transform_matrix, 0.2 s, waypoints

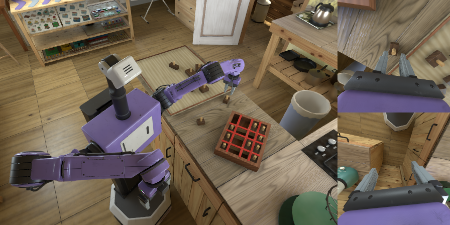R 392 -160 336, 0 0 -100, 0 100 0, 94. L 246 710 105, 0 -1 -100, -99 -13 0, 34. Base. Camera 600 -337 1067, -42 50 -75, 77 64 0
right matrix: -1.000 -0.001 0.001 0.392 -0.001 1.000 0.002 -0.160 -0.001 0.002 -1.000 0.336; gripper: 0.094
left matrix: 0.128 -0.992 0.005 0.246 -0.992 -0.128 -0.010 0.710 0.010 -0.003 -1.000 0.105; gripper: 0.034
base: 0.000 0.000 0.000

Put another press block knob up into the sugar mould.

right matrix: -1.000 0.000 0.001 0.392 0.000 1.000 0.001 -0.160 -0.001 0.001 -1.000 0.336
left matrix: 0.121 -0.993 -0.001 0.241 -0.993 -0.121 0.001 0.716 -0.001 0.001 -1.000 0.081
